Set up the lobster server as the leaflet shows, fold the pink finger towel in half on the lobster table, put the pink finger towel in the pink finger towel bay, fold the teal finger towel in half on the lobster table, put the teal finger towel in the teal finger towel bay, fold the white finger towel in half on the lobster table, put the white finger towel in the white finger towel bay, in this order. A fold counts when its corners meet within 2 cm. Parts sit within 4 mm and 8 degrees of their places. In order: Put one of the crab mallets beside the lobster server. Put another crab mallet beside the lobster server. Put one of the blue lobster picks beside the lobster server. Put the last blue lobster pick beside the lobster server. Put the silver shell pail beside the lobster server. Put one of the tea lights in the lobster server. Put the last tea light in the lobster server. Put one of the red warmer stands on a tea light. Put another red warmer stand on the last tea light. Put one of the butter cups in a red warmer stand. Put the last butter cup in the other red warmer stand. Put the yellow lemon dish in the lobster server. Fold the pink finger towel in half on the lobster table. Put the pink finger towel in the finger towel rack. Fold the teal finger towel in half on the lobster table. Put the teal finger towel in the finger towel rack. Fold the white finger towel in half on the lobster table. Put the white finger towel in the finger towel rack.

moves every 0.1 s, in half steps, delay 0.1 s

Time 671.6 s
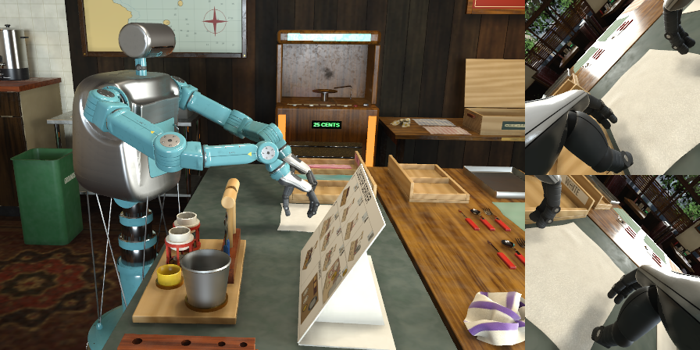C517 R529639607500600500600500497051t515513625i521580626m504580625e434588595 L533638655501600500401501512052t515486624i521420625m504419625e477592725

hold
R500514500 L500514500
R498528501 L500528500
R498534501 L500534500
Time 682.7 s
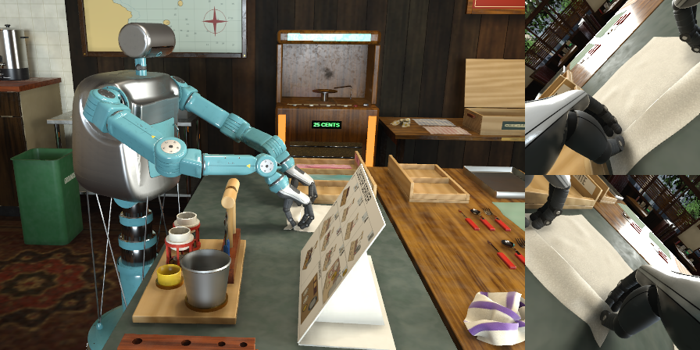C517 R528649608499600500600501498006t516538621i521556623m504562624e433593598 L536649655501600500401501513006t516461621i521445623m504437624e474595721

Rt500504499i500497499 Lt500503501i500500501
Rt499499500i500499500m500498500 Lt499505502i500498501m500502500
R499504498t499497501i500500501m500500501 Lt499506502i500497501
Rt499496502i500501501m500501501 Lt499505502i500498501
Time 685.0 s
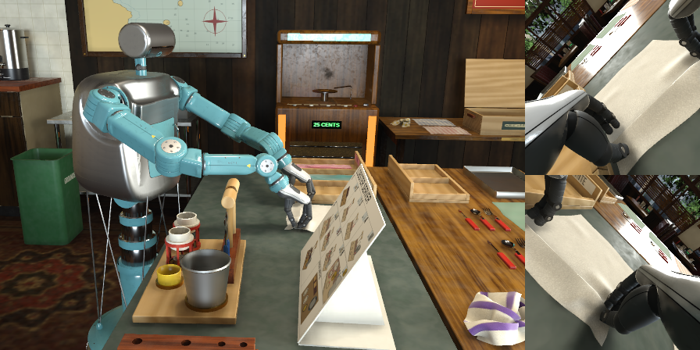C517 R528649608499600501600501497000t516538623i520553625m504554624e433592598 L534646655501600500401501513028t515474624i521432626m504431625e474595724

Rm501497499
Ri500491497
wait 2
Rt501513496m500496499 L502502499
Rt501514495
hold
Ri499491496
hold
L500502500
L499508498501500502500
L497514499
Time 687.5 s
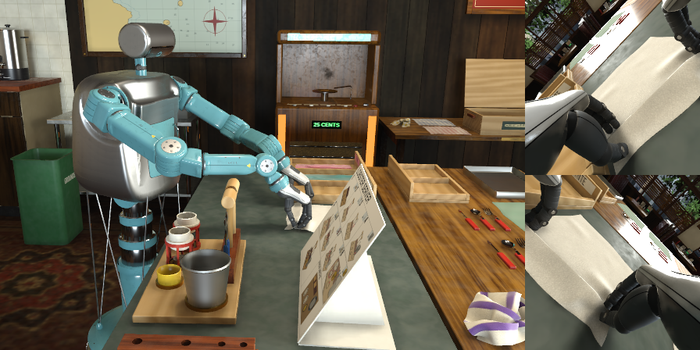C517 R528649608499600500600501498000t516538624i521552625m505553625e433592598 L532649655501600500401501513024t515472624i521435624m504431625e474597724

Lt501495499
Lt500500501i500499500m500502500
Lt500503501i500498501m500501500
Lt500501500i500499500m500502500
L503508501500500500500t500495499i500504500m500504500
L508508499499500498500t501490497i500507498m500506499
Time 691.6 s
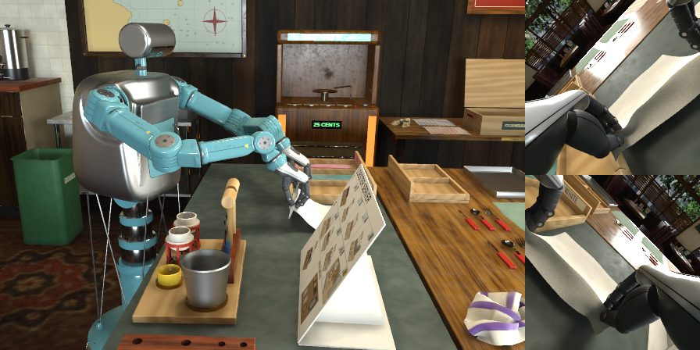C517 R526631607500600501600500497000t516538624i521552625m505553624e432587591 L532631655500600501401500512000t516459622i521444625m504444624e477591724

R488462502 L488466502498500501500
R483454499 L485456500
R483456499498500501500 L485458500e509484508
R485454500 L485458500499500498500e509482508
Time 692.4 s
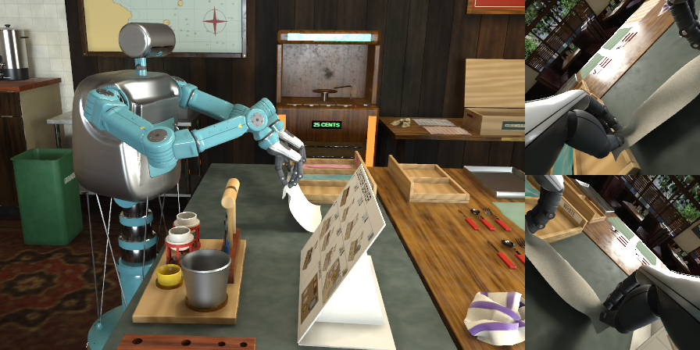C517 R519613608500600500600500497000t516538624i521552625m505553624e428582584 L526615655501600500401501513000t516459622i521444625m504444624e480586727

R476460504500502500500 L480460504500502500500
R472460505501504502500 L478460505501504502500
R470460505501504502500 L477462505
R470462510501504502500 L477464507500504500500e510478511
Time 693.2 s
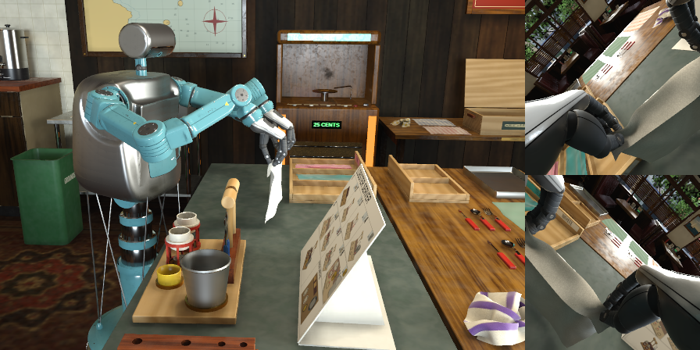C517 R507598613500600500600500490000t516538624i521552625m505553624e425576579 L516599659501600500402501518000t516459622i521444625m504444624e484577732

R471482535500508500500 L480476530500508500500
R472486536500508500500 L481480533500508500500
R472486536501508502500 L480482536501508502500
R472486536501506502500 L480484536501508502500
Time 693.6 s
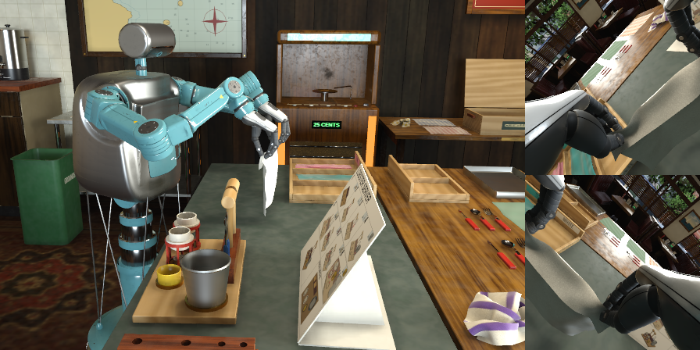C517 R501594620500600501599500484000t516538624i521552625m505553624e426575580 L511594666501600499403501524000t516459622i521444625m504444624e485576740

R472488536500506500500 L483486537500508500500e505488542
R472488536500508500500 L483486537500508500500e505476549
R472486536500508500500 L483484537501508502500e505468547
R476488535500506500500 L486486534501508502500e502472546
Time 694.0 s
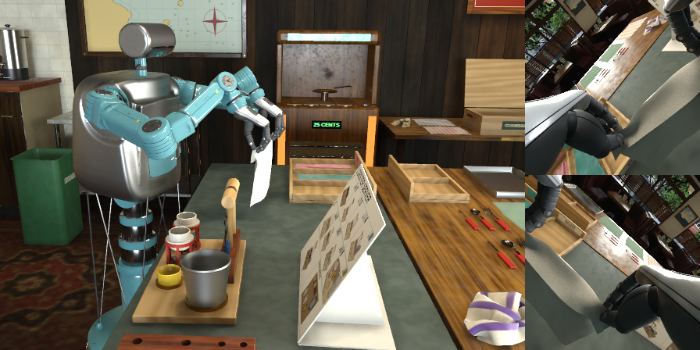C517 R495591628500600501598500479000t516538624i521552625m505553624e428575582 L508591674501600499405501530000t516459622i521444625m504444624e486572749

R480490530499506503500 L488490529500506500500e500482538
R483492525501506502500e511486509 L489490525500506500500
R483492520e505484503 L490492520
R487494513500502500500e502482499 L492494515501504502500
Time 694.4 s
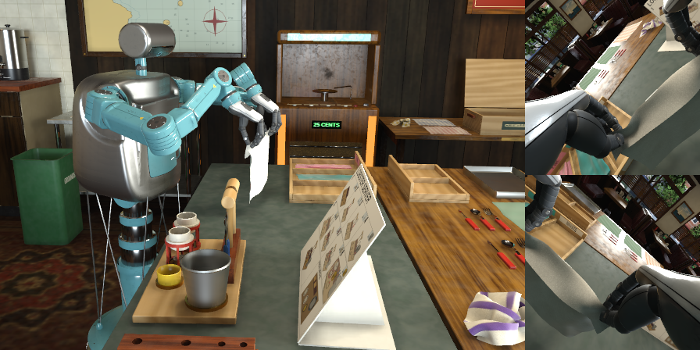C517 R491589634500600501597500475000t516538624i521552625m505553624e430572584 L505589679501600499406501534000t516459622i521444625m504444624e486569756

R492496509e502484499 L494496508
R497500505501502502500e502490499 L497498505
hold
R500500500500500500500
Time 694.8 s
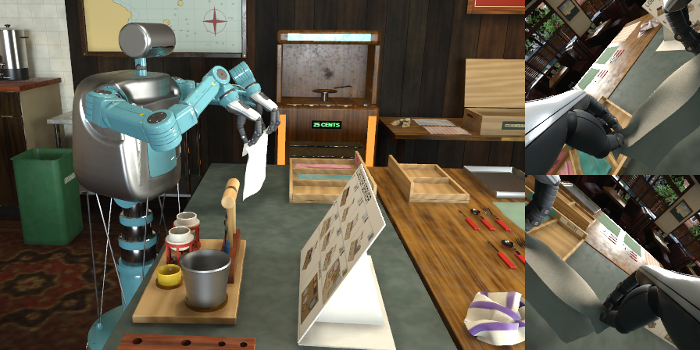C517 R490589635499600501597501474000t516538624i521552625m505553624e431570584 L504589681500600499406500535000t516459622i521444625m504444624e486569757

hold
hold
hold
hold
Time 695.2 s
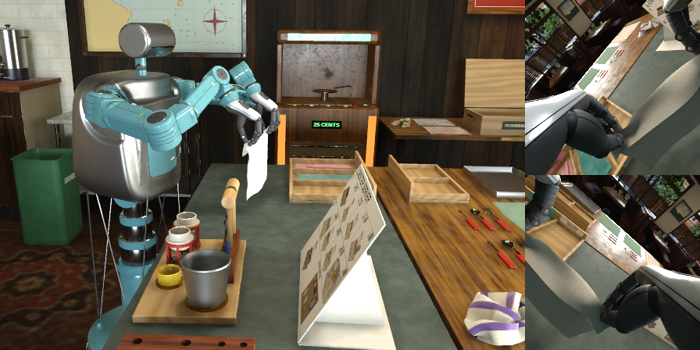C517 R490589635500600501597500475000t516538624i521552625m505553624e431570584 L504589681500600500406500535000t516459622i521444625m504444624e486569757

hold
hold
hold
hold
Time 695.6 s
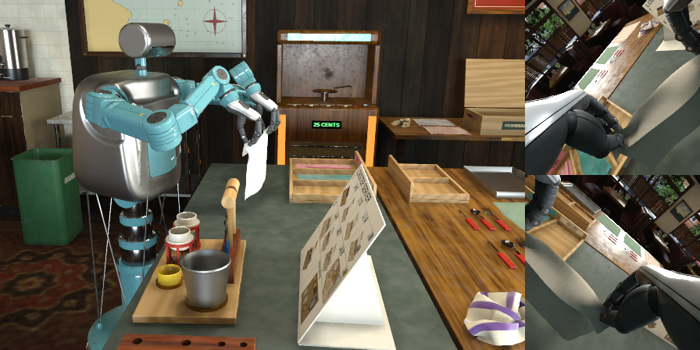C517 R490589635500600501597500475000t516538624i521552625m505553624e431570584 L504589681500600500406500535000t516459622i521444625m504444624e486569757

hold
hold
hold
hold
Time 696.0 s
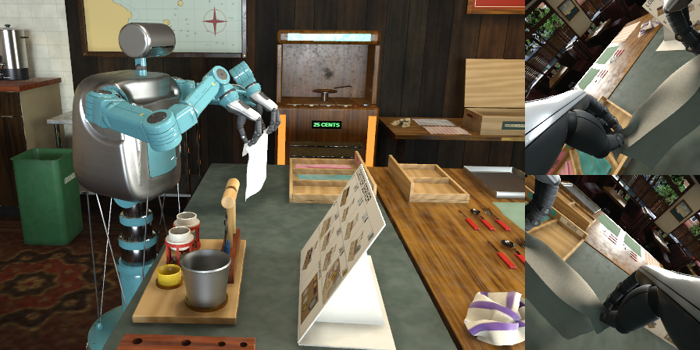C517 R490589635500600501597500475000t516538624i521552625m505553624e431570584 L504589681500600500406500535000t516459622i521444625m504444624e486569757

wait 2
B499502500
B496508500
B492516500
B488525500
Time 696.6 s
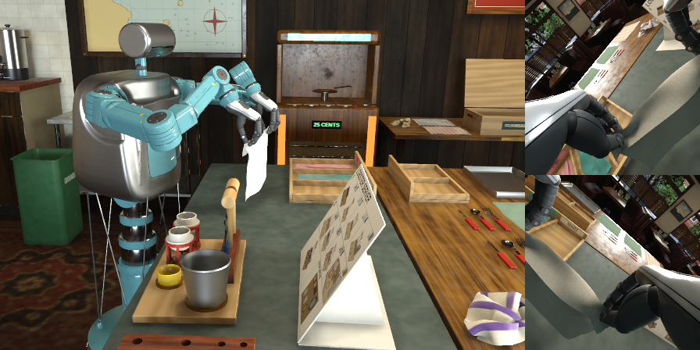C517 R489589637500600501597500475000t516538624i521552625m505553624e430570587 L504589683500600500406500535000t516459622i521444625m504444624e485569761

L499500504 B484533500
B480540500
B477546501
B475551501
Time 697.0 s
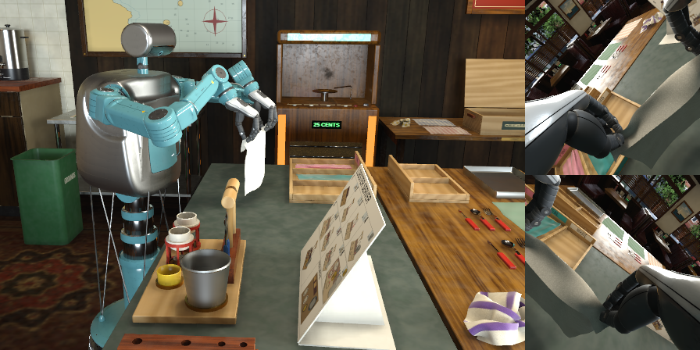C517 R487589655500600501597500475000t516538624i521552625m505553624e427570607 L502589700500600500406500535000t517459622i521444625m504444624e482569780

B474555500
B472558500
B471559500
B471560500
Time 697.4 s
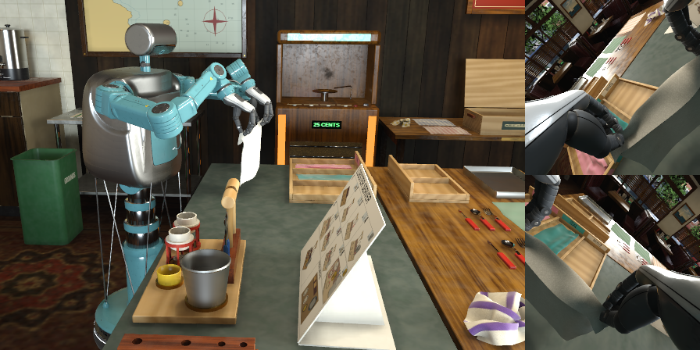C517 R483589683500600501597500475000t516538624i521552625m505553624e423570635 L498589728500600500406500535000t516459622i521444625m504444624e478569809

B471559500
B472556501
B474553501
B477549500
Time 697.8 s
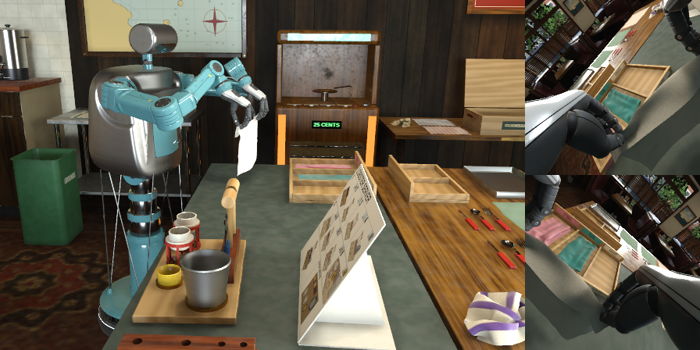C517 R479589712500600500597500475000t516538624i521552625m505553624e420570663 L493589758500600499406500535000t516459622i521444625m504444624e474569837

B479543500
B482536500
R499500496 B486529500
B490522500
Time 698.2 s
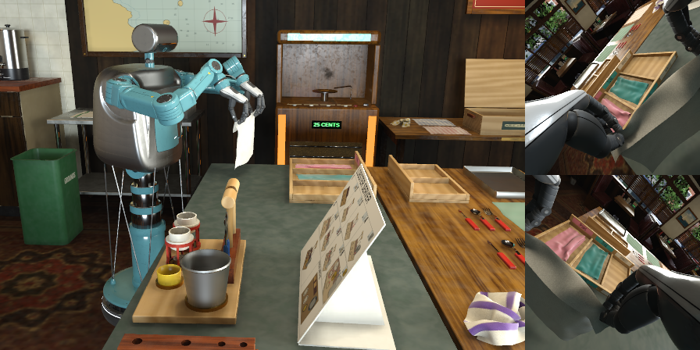C517 R476589732500600500597500475000t516538624i521552625m505553624e417570682 L490589778500600499406500535000t516459622i521444625m504444624e471569856

B493514500
hold
B500503496
B500506489
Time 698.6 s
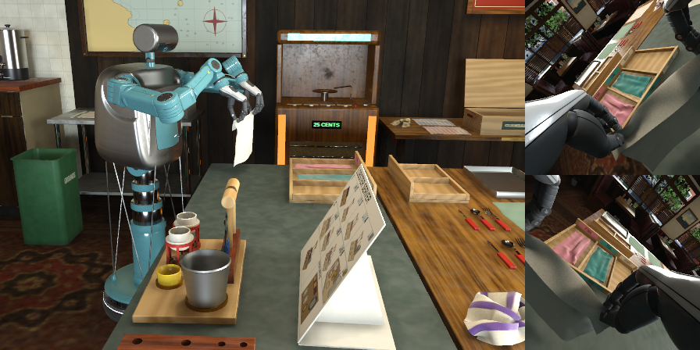C517 R475589738500600500597500475000t516538624i521552625m505553624e416570686 L490589784500600499406500535000t516459622i521444625m504444624e471569860

B499512481
B498518474
B498524467
B498528460
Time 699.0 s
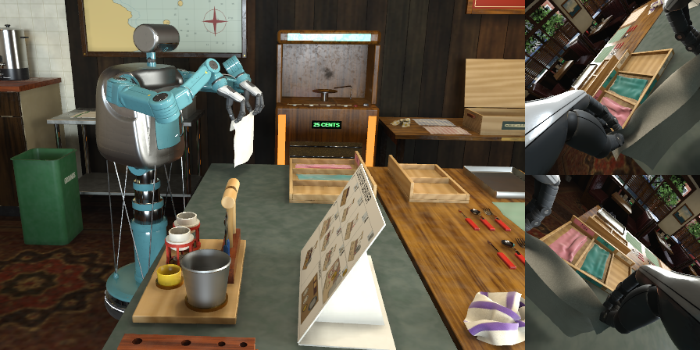C517 R472589736500600501595500468000t516538624i521552625m505553624e409570689 L490589781500600500409500541000t517459622i521444625m504444624e477569858

B498532454
B498536448
B498540442
B498543436
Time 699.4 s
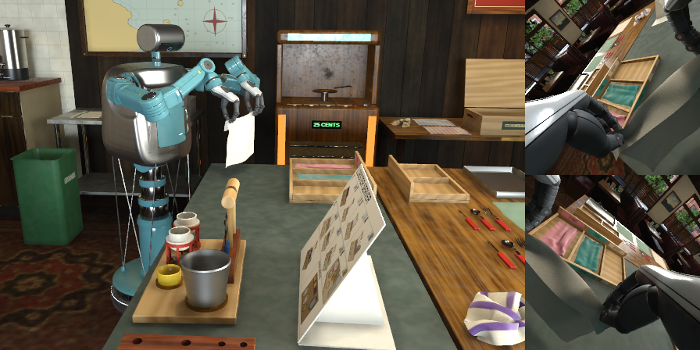C517 R466589735500600501589500454000t516538624i521552625m505553624e395570699 L490589776500600500416500555000t517459622i521444625m504444624e490569854

B498546432
B498548428
B498550425
Rt501514495 B498552423
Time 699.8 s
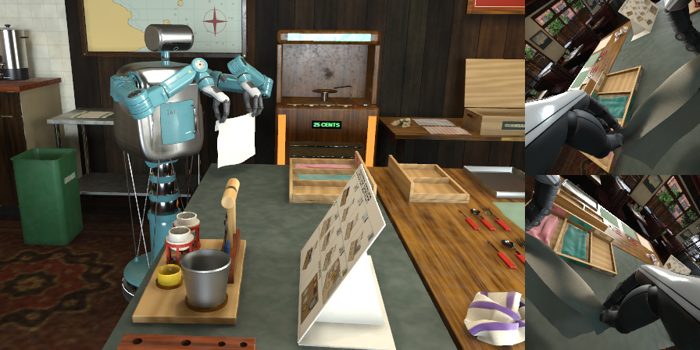C517 R456589734500600501577500436000t516538624i521552625m505553624e379570715 L489589769500600500430500571000t517459622i521444625m504444624e506569845

B499554421
B499555420
B498555420
B498554420
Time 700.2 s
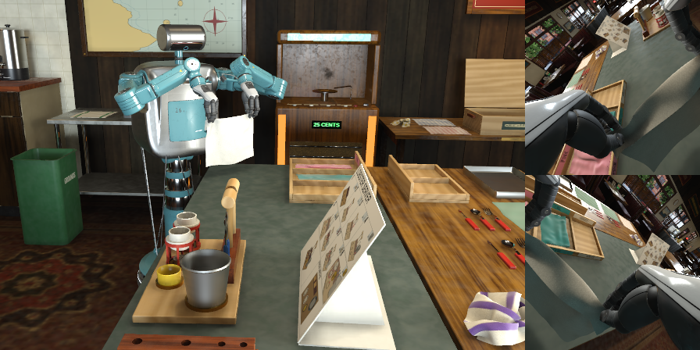C517 R446589736500600501559500419000t516538624i521552625m505553624e366570736 L487589762500600500450500586000t517459622i521444625m504444624e522569831

B499553421
B499552423
B498550426
B498548429
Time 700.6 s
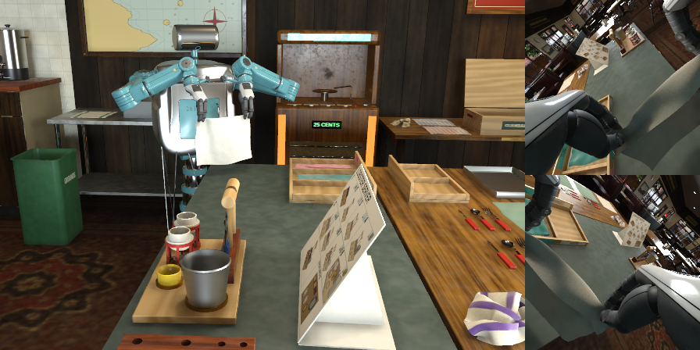C517 R436589740500600500537500407000t516539624i521552625m505553625e359570760 L482589755500600500472500596000t517459622i521444625m504444624e533569814

B498546432
B498543437
B498539442
B498535448
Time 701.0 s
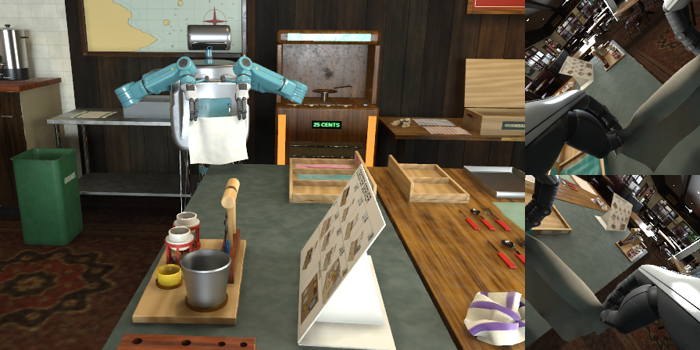C517 R429589746501600500517500402000t516539624i521552625m505553625e358570780 L477589751500600500493500600000t517458622i521444625m504444624e539569799

B498531454
B499526461
B499522468
B499517475
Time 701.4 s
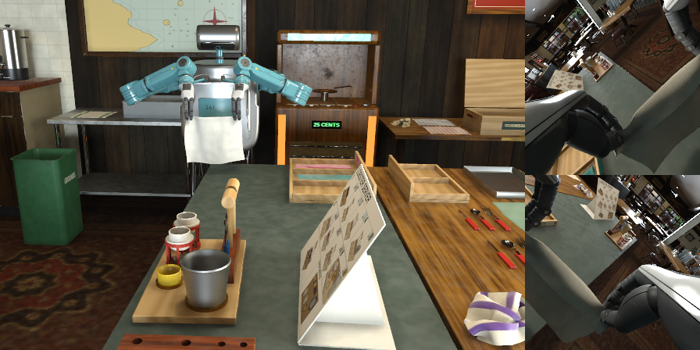C517 R425589750501600500504500400000t516539624i521552625m505553625e359570792 L473589749500600500506500600000t517458622i521444625m504444624e541569788

B499512482
B499507489
B500504496
B503511500
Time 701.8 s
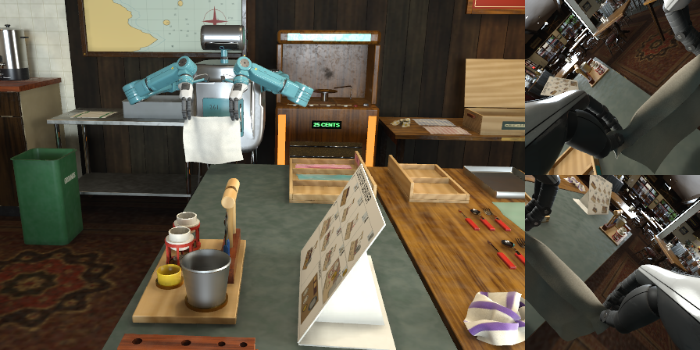C517 R424589751500600500499500400000t516539624i521552625m505553625e360570796 L472589748500600500511500599000t517458622i521444625m504445624e542569785

B508525501
B512539500
B515548500
B516549500
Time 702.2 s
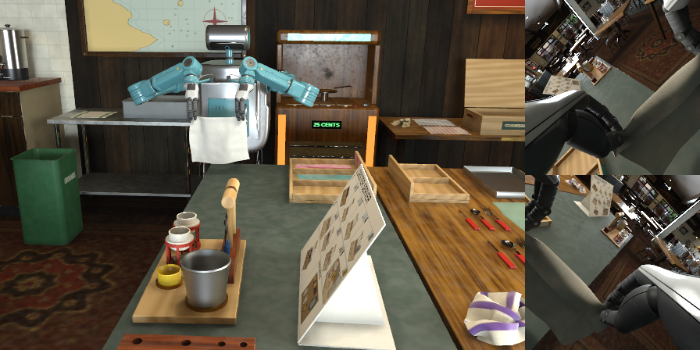C517 R436589746501600500499500400000t516539624i521552625m505553625e375570790 L484589743500600500511500599000t517458622i521444625m504445624e557569779

B515544500
B511535500
B506521500
hold
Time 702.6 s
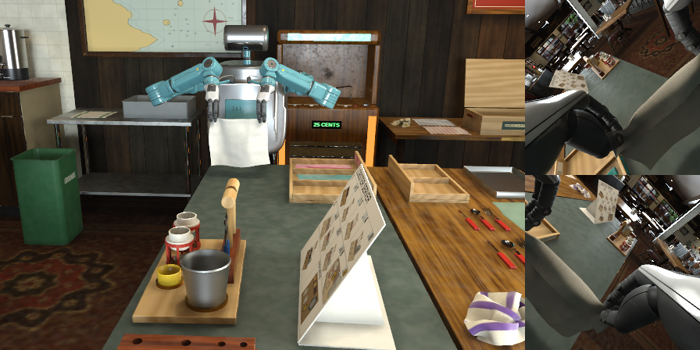C517 R455589739500600501499501400000t516539624i521552625m505553625e391570784 L503589736499600500511500599000t516458622i521444625m504445624e573569773

hold
hold
hold
hold
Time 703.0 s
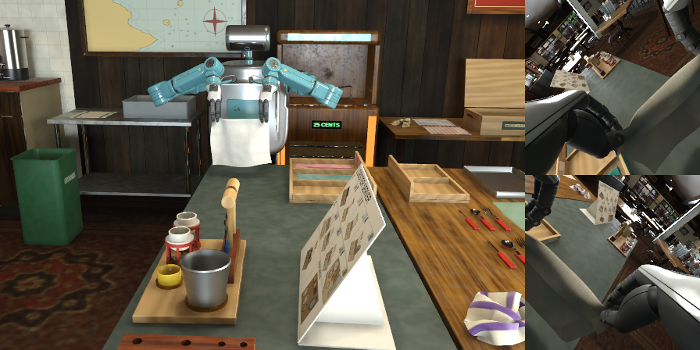C517 R454589739501600500499500400000t516539624i521552625m505553625e390570784 L502589736500600500511500599000t517458622i521444625m504445624e572569773

hold
hold
hold
hold
